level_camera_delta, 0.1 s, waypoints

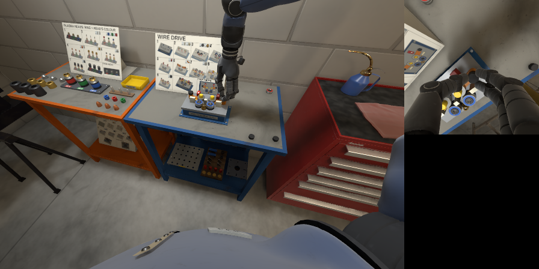R 105 425 595, 0 100 0, 50 0 -87, 12, tips 0 -17 176, 15 17 177, -15 18 178. Base. Camera 535, 0 77 63, 100 0 0

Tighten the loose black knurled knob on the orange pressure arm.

R502497501500550500488t500513495i500492497m500489495 B500500500
